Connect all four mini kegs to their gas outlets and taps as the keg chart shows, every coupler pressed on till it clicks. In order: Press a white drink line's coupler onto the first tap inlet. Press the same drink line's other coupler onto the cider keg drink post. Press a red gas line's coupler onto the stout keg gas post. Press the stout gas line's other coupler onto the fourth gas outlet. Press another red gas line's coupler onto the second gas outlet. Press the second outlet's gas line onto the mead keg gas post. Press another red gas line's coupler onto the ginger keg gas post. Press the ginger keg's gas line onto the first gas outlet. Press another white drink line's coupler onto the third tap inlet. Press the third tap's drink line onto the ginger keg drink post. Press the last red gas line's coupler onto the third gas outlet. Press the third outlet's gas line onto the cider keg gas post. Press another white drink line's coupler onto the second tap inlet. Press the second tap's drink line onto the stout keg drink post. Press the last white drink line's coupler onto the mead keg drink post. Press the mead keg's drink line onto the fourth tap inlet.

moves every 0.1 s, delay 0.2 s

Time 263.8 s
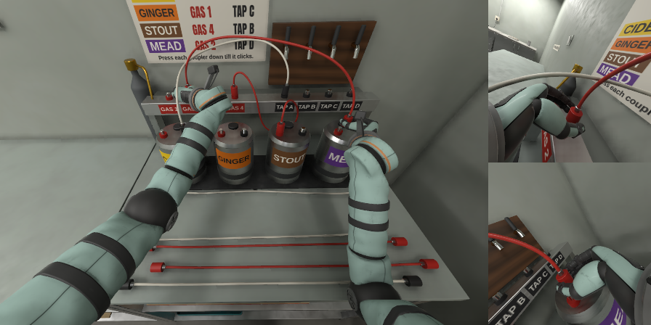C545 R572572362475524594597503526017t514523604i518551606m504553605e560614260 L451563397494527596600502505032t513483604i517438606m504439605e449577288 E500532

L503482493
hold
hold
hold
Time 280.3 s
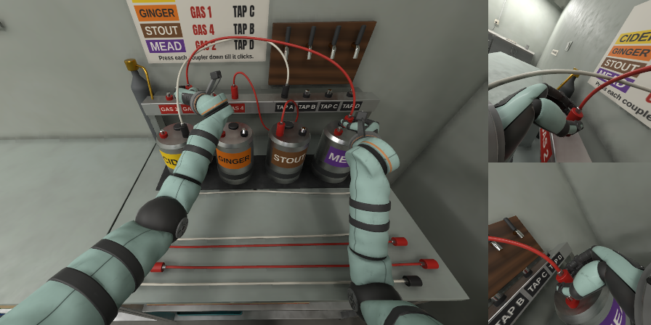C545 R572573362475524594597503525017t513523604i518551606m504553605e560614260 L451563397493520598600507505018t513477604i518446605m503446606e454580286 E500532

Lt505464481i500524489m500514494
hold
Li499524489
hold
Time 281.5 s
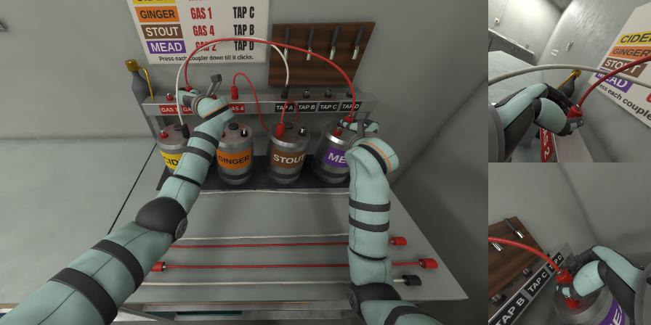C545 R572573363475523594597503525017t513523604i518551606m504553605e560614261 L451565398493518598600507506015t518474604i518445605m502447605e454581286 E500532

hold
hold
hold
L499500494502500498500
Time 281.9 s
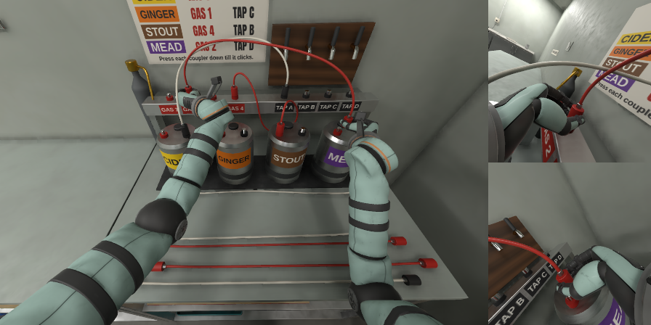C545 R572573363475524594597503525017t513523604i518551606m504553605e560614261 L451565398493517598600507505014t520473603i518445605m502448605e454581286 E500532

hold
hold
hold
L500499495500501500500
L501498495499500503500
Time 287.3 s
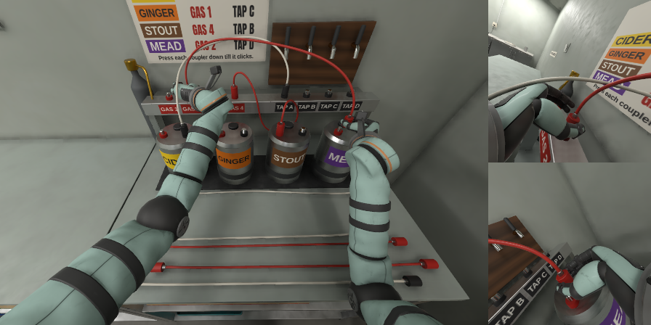C545 R572573362475524594597503525017t513523604i518551606m504553605e560614260 L452560396493523597600507505033t513483604i518438606m503438605e455579286 E500532

L497483492505501496500
L498483492505501496500
L499484492505500496500
L498485493505500496500e502477509
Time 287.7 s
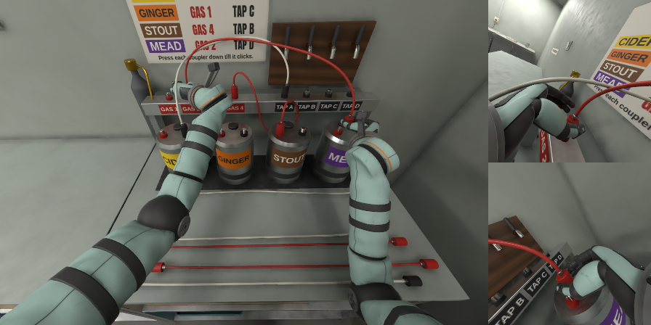C545 R572573362475524594597503525017t513523604i518551606m504553605e560614260 L452559396495522598600504505033t513483604i518438606m503438605e456579286 E500532

L497485493505501496500
L497485493
L499485493504500497500
L499486492504500497500
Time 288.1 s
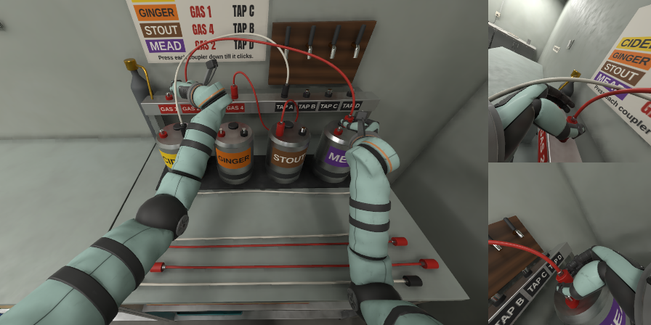C545 R572573362475524594597503525017t513523604i518551606m504553605e560614260 L452558396496520598600500505033t513483604i518438606m503438605e455579286 E500532

L498486492
hold
hold
hold
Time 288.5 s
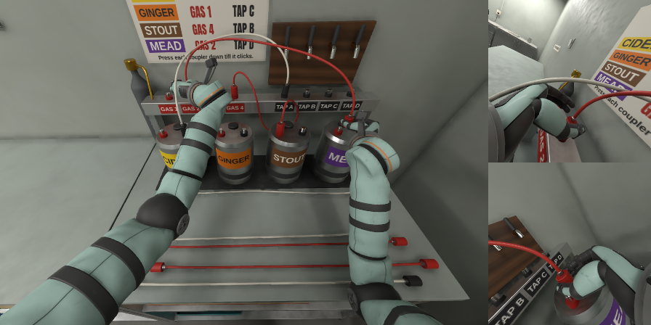C545 R572573362475524594597503525017t513523604i518551606m504553605e560614260 L452557396495520598600499505033t513483604i518438606m503438605e455578286 E500532

hold
hold
L498488492
hold
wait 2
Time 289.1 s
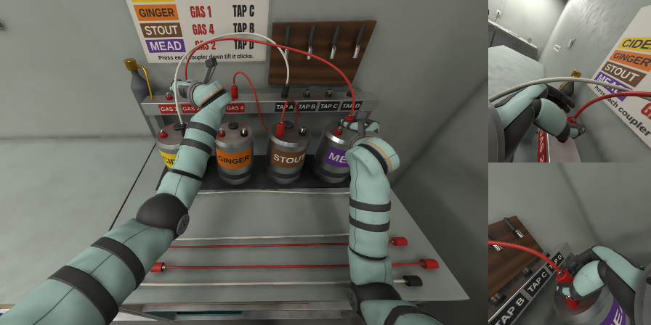C545 R572573362475524594597503525017t513523604i518551606m504553605e560614260 L451558395495520598600499505033t513483604i518438606m503438605e455579286 E500532

hold
L498489494
L498490494
hold
Rt504518494
L499487493
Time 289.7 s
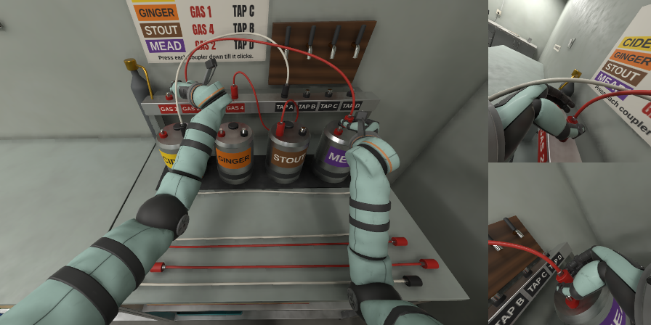C545 R572573362475524594597503525017t513523604i518551606m504553605e560614260 L451558396495520598600499505033t513483604i518438606m503438605e455579286 E500532

L499487493505500498500
hold
hold
hold
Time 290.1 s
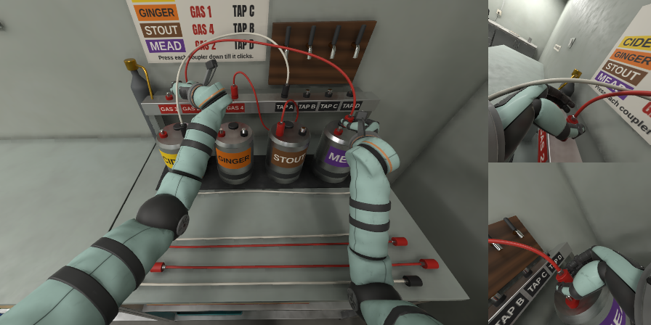C545 R572573362475524594597503525017t514523604i518551606m504553605e560614260 L452559396495520598600498505033t513483604i518438606m503438605e455579286 E500532

hold
Lt501492501i500504501
Lt500493501i501504501
Lt500492501
Lt501492500i500505500
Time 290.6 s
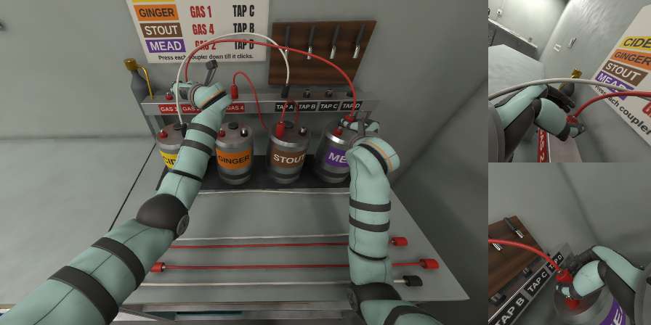C545 R572573362475524594597503525017t514523604i518551606m504553605e560614260 L452559396495520598600498505027t513479605i518440607m503438605e455579286 E500532

Li499506499
Rt501518495 Li499506499
Lt500498499i500506499
hold
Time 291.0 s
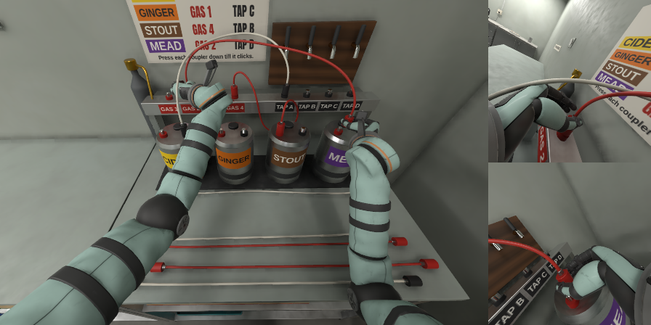C545 R572573362475524594597503525017t514523604i518551606m504553605e560614260 L452559396495520598600498505017t514471605i518447606m503438605e455579286 E500532

Li500503500
hold
hold
hold
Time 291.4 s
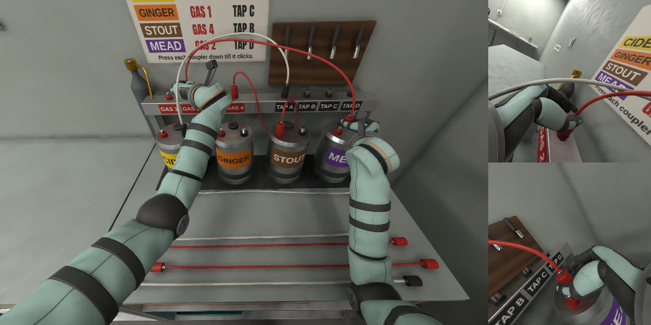C545 R572573362475524594597503525017t513523605i518551606m504553605e560614260 L452559396495520598600498505013t514470604i518451606m503438605e455579286 E500532

L498489493
L498491493
L498491493
L498491493
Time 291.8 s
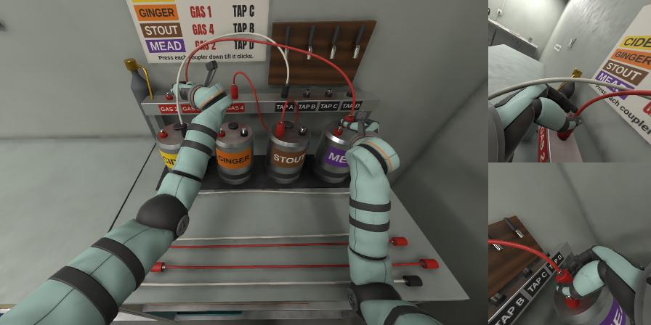C545 R572573362475524594597503525017t513523605i518551606m504553605e560614260 L451560396495519598600498505013t514470604i518451606m503438605e455579286 E500532

L498491492
L498492492t498500501i500499500
L498493493t496498500i500500499
L498494494t494497500
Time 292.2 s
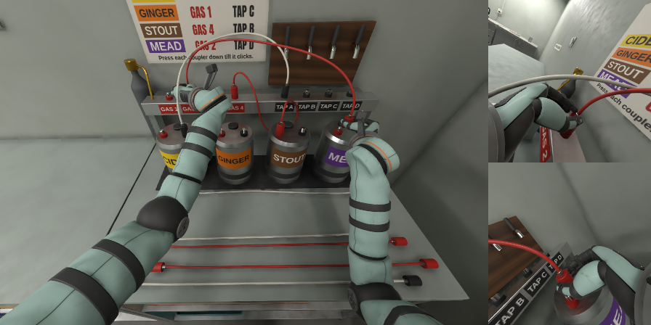C545 R572573362475524594597503525017t513523605i518551606m504553605e560614260 L451561396495519598600498505014t517471605i518451606m503438605e455580286 E500532

L498495495t493497499i500501499
L497496495t493498499i499502500
L497497495t493502499i499504500
L497497495t492504500
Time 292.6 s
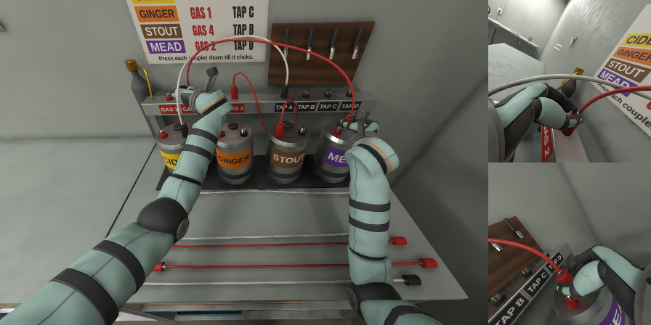C545 R572573363475524594597503525017t513523605i518551606m504553605e560614261 L451562396495518598600498505014t518470605i518450605m503438605e454581286 E500532

L497498496t492504499i499504499
L498500496t493502499i499504499
L498502495501501499500
L499504496
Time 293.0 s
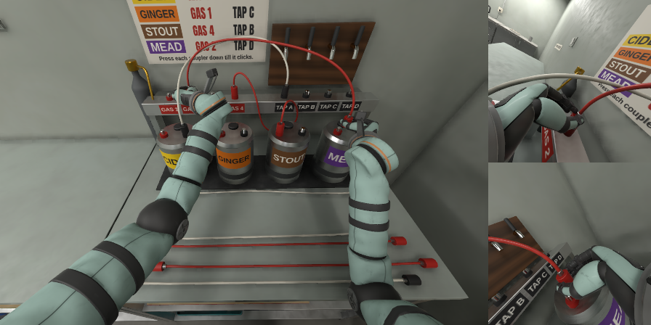C545 R572573363475523594597503525017t513523605i518551606m504553605e560614261 L451563396495517598600498505015t518473604i518452606m503438605e454581286 E500532

L499505496t493496501i500497500
R499501499500500500500 L498490496503501498500i500496500
L497490497i499498500
L497493496502500499500
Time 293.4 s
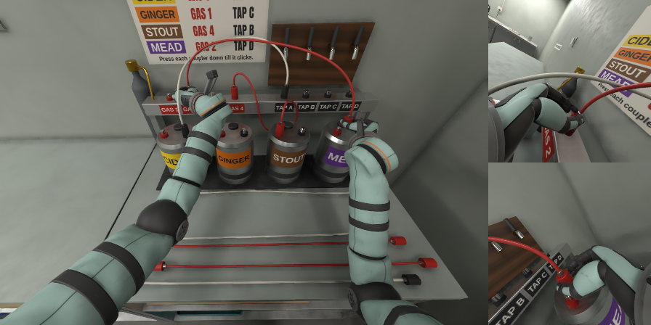C545 R572573363475523594597503525017t513523605i518551606m504553605e560614261 L451562396496516599600497504015t517471605i518450606m503438605e454582286 E500532

hold
Lt492499499
hold
hold
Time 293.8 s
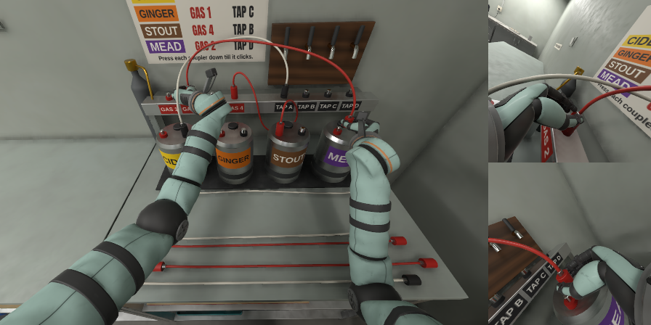C545 R572573362475523594597503525017t513523605i518551606m504553605e560614261 L451562396496517599600497505015t518471605i518448606m503438605e454582286 E500532

Li500499500
Lt497499500i500499500
L497491494t501500500i500501500
L497490494t500501500i500499500m500499500
Lt499502500i500498500m500498500
Lt498502500i500497500m500497500
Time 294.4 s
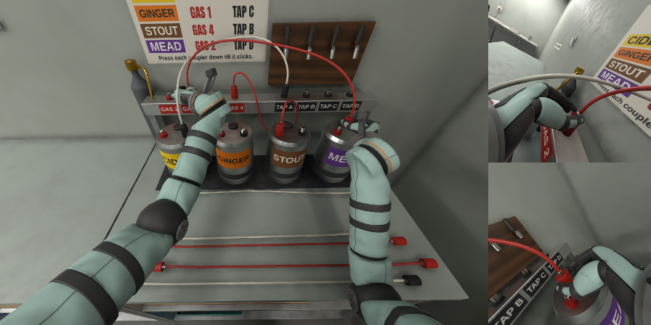C545 R572573362475523594597503525017t513523605i518551606m504553605e560614260 L451562396496517598600498505016t519472605i518448606m503438605e454582285 E500532

Lt498503500i500497500m500496500
Lt495513500i500490500m500492500
Lt492516499i500490499m500492500
Lt490517499i500493499m500496500
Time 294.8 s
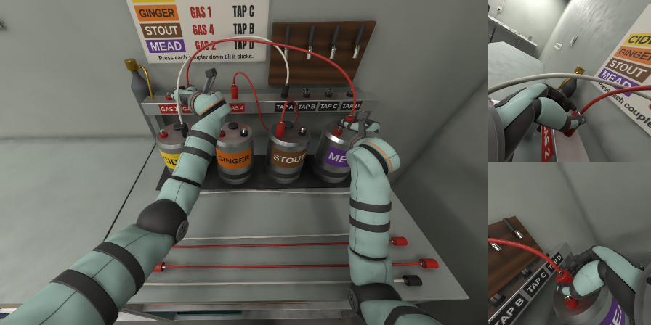C545 R573573362475523594597503525017t513523605i518551606m504553605e560614260 L451563396496517598600498505022t520474605i518444606m503434606e454582285 E500532

L499488494t494508499m500501500
Lt499500500m500503500
Lt501496500m500504500
Lm500504500
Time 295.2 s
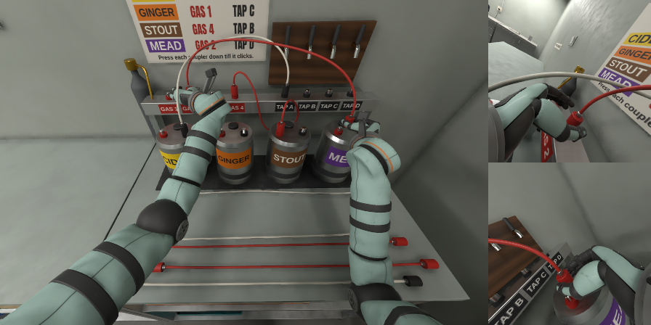C545 R573573362475524594597503525017t513523605i518551606m504553605e560614260 L451563396496518598600498505044t511489604i518436605m503429606e454582285 E500532

Lm500505500
L500486489
L502486484503501499500
R497500499 L506487479e503492503
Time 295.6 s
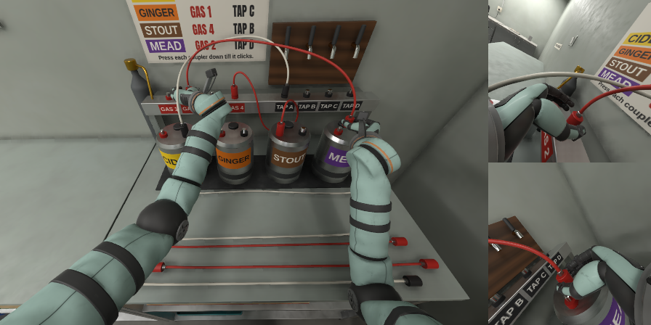C545 R573573362475524594597503525017t513523605i518551606m504553605e560614260 L451563395496517598600498505038t512486604i518436605m503434606e455582284 E500532

R496500499e515496503 L511487475503500499500e501494503
R495500499 L515491472501500500500e503497501
R495501499 L519496469500502500500e505500499
R495501500 L520496468500504500500e504501497
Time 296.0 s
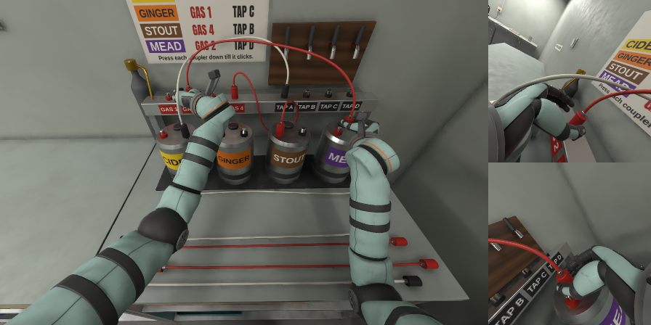C545 R572573362475524594597503525017t513523605i518551606m504553605e562614260 L456561388496518598600498504037t512486604i518436605m503436606e453588282 E500532

R496501500500500499500 L519496468500504500500e503501498
R496501500 L517498468499504500500e501501499
R496501500 L515501468498505500500e500501499
R495501500 L511502467497506500500e501504497
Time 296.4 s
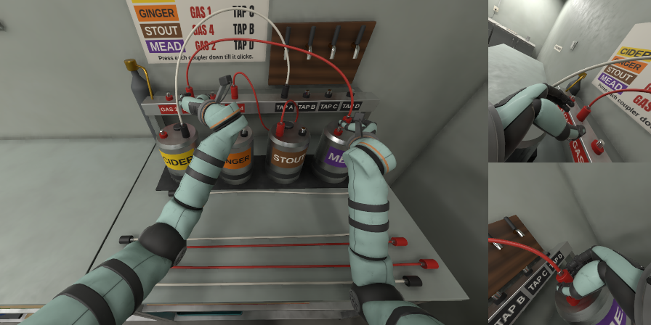C545 R571573363475524594597503525017t513523605i518551606m504553605e561614260 L465560374501518598600499499037t512486604i518436605m503436606e451595278 E500532

R495501500500499499500 L506503465495507501500e502507494
R495500500 L502504465494507501500e502508493
R496500500 L498505467494507500500e500507493
R496501500 L494507470494507500500
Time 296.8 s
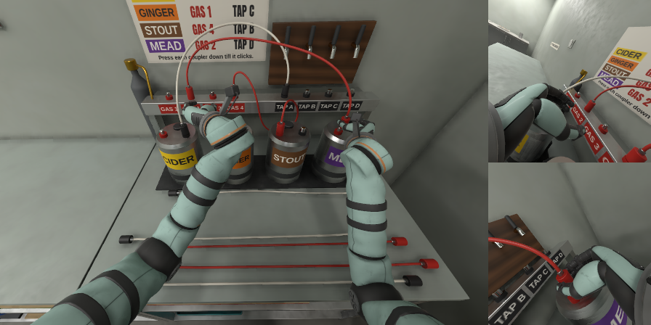C545 R570574363475524594597502526017t513523605i518551606m504553605e561614260 L470561360511524596599500489037t512486604i518436605m503436606e449602273 E500532

R496501500 L492506473494506501500
L492504479496504501500e500502498
L494503485497503500500
L496502492
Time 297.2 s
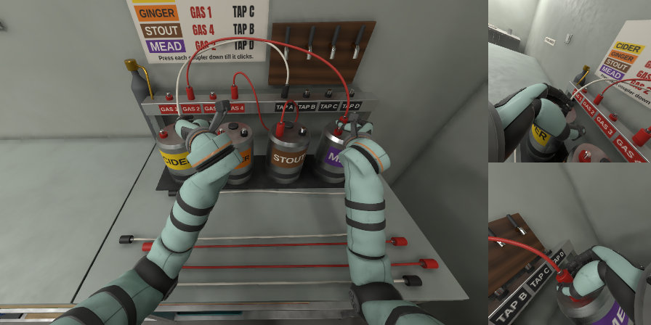C545 R570574364474524594597502526017t513523605i518551606m504553605e561614260 L468563347520532593598499479037t512486604i518436605m503436606e447608267 E500532

Le501493507
hold
hold
hold
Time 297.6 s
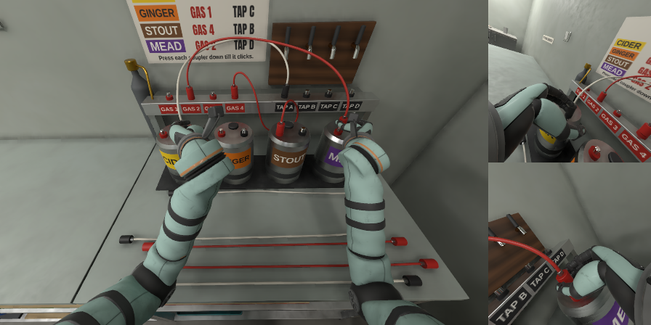C545 R570574364474524594597502526017t513523605i518551606m504553605e561614260 L467564345522534592597499477037t512486604i518436605m503436606e446608267 E500532

L499500498
hold
L499501498
hold
L499501499
hold
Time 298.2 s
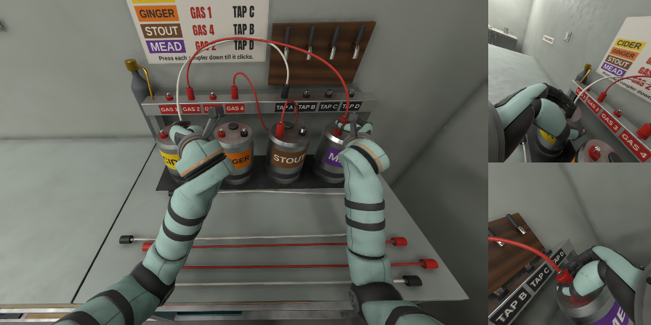C545 R570574364475524594597502526017t513523605i518551606m504553605e561614260 L467564345522534592597499478037t512486604i518436605m503436606e446608267 E500532

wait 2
R497500498
hold
R497502498
R497503499
R497503499
R498504499
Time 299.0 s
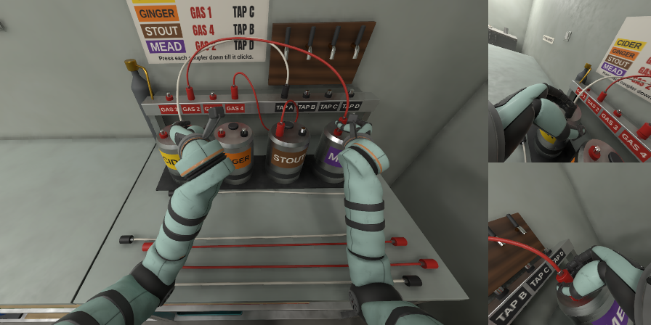C545 R569575364475524594597502526017t513523605i518551606m504553605e561615260 L467564345521534592597499478037t512486604i518436605m503436606e446608267 E500532

R498504499
R498504499499500499500
R500500498500500500500 L498501498
R499499498500500500500
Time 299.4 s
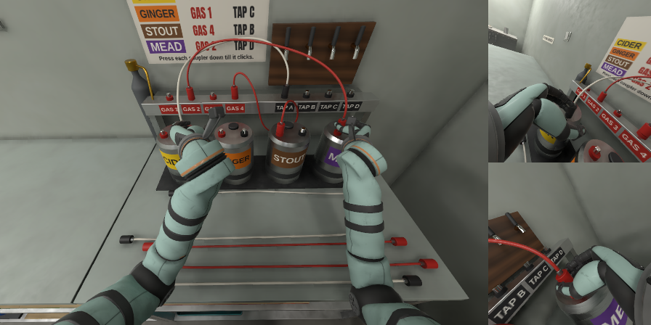C545 R569576364475524594597502526017t514523605i518551606m504553605e561615259 L467564345522534592597499478037t512486604i518436605m503436606e446609267 E500532

hold
hold
hold
hold
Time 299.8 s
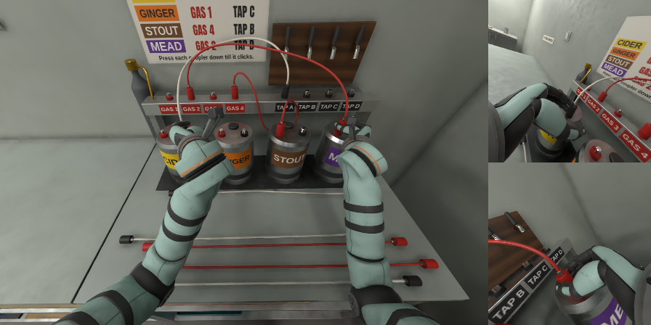C545 R570576364475524594597502526017t514523605i518551606m504552605e561615259 L467564345521534592597499478037t512486604i518436605m503436606e446609266 E500532

hold
hold
hold
R497499499t501524491i499485495m500495498
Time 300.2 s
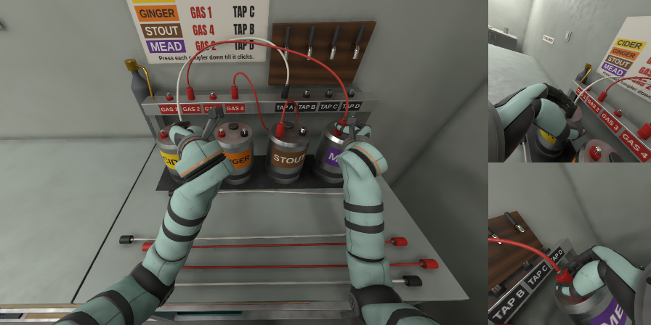C545 R570576364475524594597502526017t514523605i518551606m504552605e561615259 L467564345522534592597499478037t512486604i518436605m503436606e446609266 E500532

Rt502533485i498479491m500491496
Rt503533484
R498501499t503534484i497477490m501490496
R498502499i496477489
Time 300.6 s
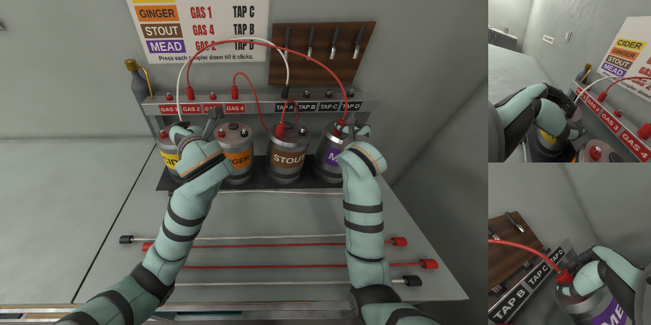C545 R569576364475524594597502526016t513523604i520550606m504552605e560615259 L467564345522534592597499478037t512486604i518436605m503436606e446609266 E500532

R498503498
R498505499
R498506499
R498506499
